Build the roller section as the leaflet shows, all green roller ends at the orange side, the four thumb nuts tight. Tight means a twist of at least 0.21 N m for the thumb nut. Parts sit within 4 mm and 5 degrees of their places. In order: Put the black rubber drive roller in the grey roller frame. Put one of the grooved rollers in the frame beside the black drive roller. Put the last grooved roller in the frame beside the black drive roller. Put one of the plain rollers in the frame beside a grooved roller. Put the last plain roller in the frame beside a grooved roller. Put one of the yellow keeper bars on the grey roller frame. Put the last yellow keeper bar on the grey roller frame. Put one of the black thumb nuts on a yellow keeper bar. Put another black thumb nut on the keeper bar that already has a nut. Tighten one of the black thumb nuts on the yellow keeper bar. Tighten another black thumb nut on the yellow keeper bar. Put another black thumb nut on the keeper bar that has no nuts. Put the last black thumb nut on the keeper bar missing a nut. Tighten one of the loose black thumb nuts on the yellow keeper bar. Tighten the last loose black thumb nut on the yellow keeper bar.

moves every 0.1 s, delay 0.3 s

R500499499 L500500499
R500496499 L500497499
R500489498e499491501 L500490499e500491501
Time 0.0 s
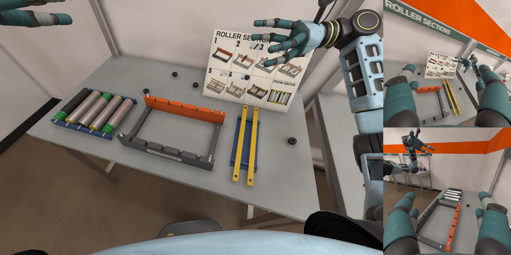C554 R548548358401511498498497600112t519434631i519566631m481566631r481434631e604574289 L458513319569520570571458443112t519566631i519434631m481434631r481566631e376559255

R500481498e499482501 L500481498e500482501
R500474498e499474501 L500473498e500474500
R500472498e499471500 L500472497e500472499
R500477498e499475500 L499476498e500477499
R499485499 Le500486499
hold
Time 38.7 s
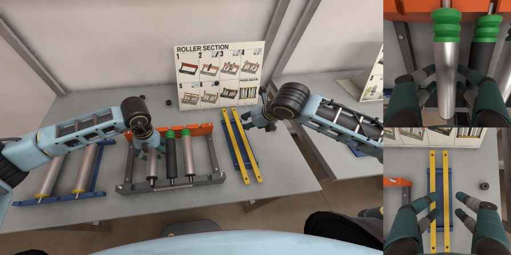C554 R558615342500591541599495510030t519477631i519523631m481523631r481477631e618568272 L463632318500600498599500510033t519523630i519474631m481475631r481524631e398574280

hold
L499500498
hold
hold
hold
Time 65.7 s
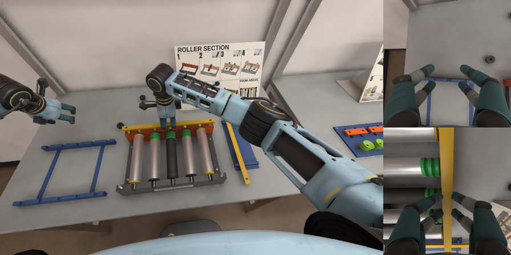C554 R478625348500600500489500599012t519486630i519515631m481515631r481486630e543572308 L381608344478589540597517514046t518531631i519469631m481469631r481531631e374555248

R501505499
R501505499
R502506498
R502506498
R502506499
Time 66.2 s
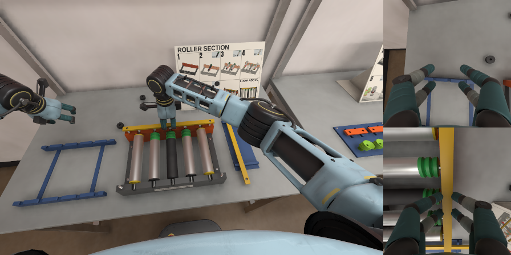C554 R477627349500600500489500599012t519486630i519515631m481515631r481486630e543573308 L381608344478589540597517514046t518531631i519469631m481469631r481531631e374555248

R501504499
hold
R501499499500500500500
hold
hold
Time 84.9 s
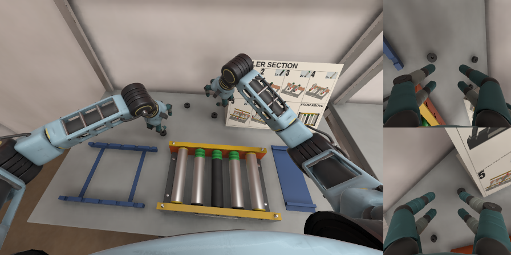C554 R526613376489588545573538444043t519471631i519530631m481529631r481471631e579590296 L471619351512589543538456581042t518529631i519471631m481470631r481529631e402575283

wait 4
R500507499492500498500e485500505 L500509500494496501500
R499515500484499496500e473496512 L501519502487492501500
R498527501472499493500 L501532503479487502500
R497536502465498491500 L501540505474484503500
R497544500467498491500 L502544505472482503500
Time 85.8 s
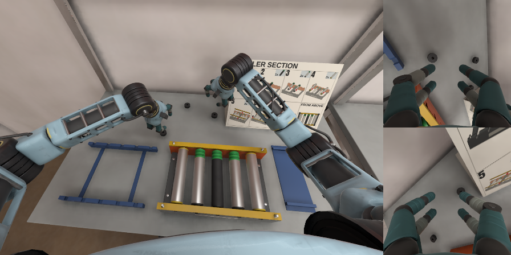C554 R526616376491593537574531441043t519471631i519530631m481529631r481471631e576590297 L471623351509592537534462586042t518529631i519471631m481470631r481529631e404576284

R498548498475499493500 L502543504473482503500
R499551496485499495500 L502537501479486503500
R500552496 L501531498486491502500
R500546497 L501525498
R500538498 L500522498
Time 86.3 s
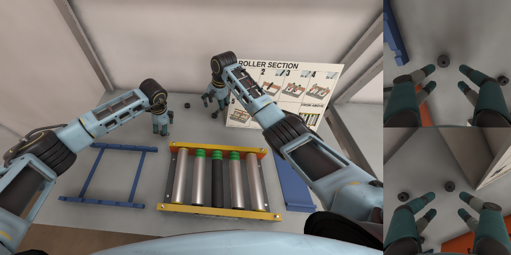C554 R526634375499600500577501436043t519471631i519530631m481529631r481471631e559582305 L472639352501600504515496599042t518529631i519471631m481470631r481529631e421578291

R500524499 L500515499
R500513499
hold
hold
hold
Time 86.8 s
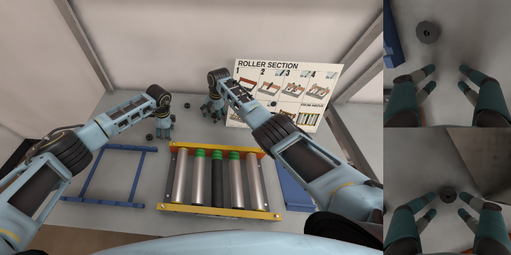C554 R526646376500600499577499436043t519471631i519530631m481529631r481471631e554582305 L472647352500600500512500599042t518529631i519471631m481470631r481529631e426580291

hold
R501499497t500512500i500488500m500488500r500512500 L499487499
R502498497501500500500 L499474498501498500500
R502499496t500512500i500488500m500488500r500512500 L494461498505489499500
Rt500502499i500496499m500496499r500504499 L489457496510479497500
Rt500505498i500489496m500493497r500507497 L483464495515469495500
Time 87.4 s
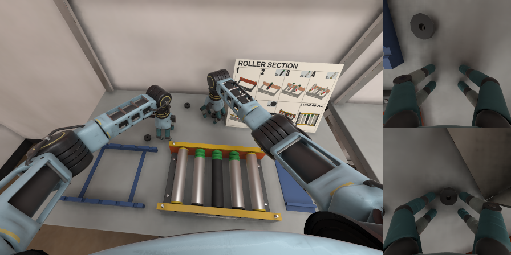C554 R526647375500600500577500436033t519476631i519525631m481525631r481475631e555583304 L472645352500600500512500599042t518529631i519471631m481470631r481529631e425579291

R500500498t500509496i500483493m500488494r500513494 L479474495518463492500
Rt500511496i500482493m500487494r500513494 L477485495517458490500
Rt500513496i500481494m500489496r500511496 L476491495515456489500
Rt500513496 L475496495512455487500
Rm500496499 L475499495510455486500
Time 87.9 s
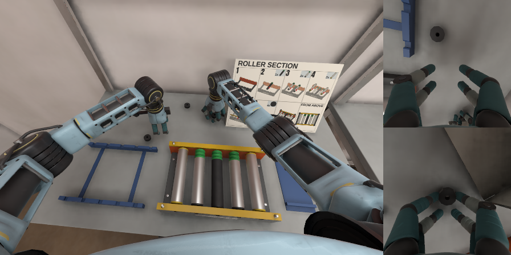C554 R526647375500600500577500436025t519480631i519521631m481511628r481490628e555584304 L467632351503598517479484596042t518529631i519471631m481470631r481529631e410579286

Ri500481493 L475501496509455484500
L476503496509456484500
L478504496509461484500
L482505496508468486500
L488503497506479490500
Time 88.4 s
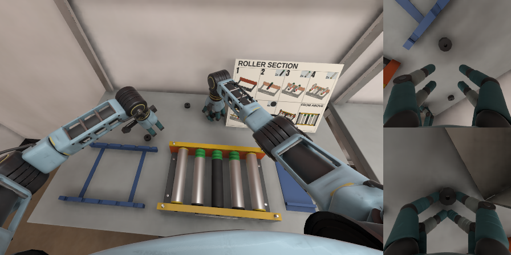C554 R526647375500600500577500436024t519481631i519521631m481507627r481494627e555584304 L456630351504593536421481558042t518529631i519471631m481470631r481529631e400584276

hold
hold
hold
hold
hold
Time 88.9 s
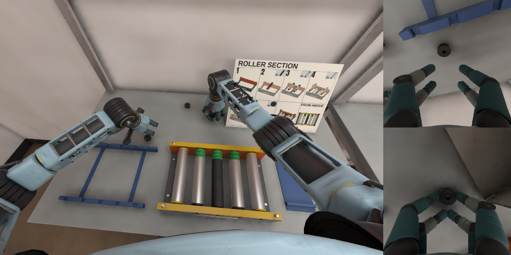C554 R526647375500600500577500436024t519481631i519521631m481507627r481494627e555584304 L451632350505590544406489531042t518529631i519471631m481470631r481529631e397587269

L501505500492501502500
L501510501483503503500
L502518502472506504500
L503522502466507505500
L503524501468507504500
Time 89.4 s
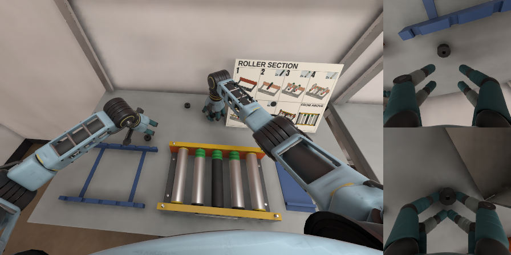C554 R526647375500600501577500436024t519481631i519521631m481507627r481494627e555584304 L451634350503593535406491533042t518529631i519471631m481470631r481529631e399587272

L503523499476505503500
L502522499486503502500
L501521498
L500516498
hold
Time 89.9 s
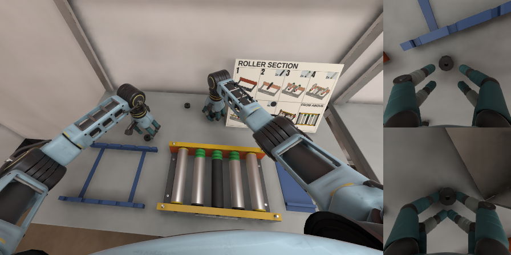C554 R526647375500600501577500436024t519481631i519521631m481507627r481494627e555584304 L452644350500600501409500542042t518529631i519471631m481470631r481529631e411585283

hold
hold
hold
hold
L501499499t500487500i500512500m500512500r500488500
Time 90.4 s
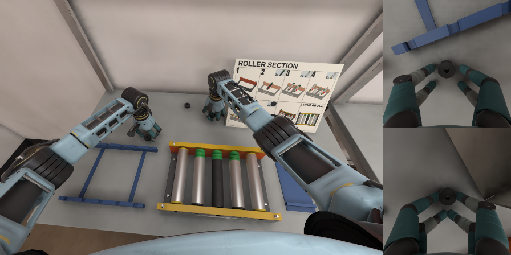C554 R526647375500600500577500436024t519481631i519521631m481507627r481494627e555584304 L452647350500600500409500542042t518529631i519471631m481470631r481529631e413586283

L501498500
L501499500t500488500i500512500m500512500r500488500
Lt500497498i500505498m500505498r500495498
L501500499t500493496i500512495m500508496r500492496
Lt500489495i500519492m500513494r500487494
Lm500512495r500488495
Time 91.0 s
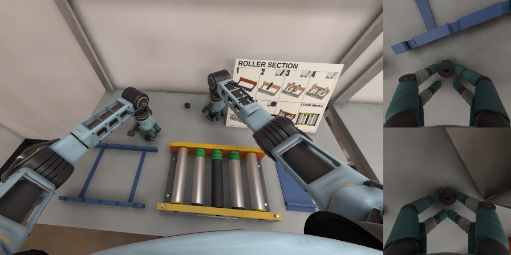C554 R526647375500600500577500436024t519481631i519521631m481507627r481494627e555584304 L452647350500600500409500542026t518520632i519478632m481483631r481517631e414585284

Lt500488496i500519493m500510496r500490496
Lm500505498r500495498
Lm500503499r500497499
R500497498 L500497499
R499485497 L500488499
R498471496500498501500 L500475498
R497455490501488501500 L503457497
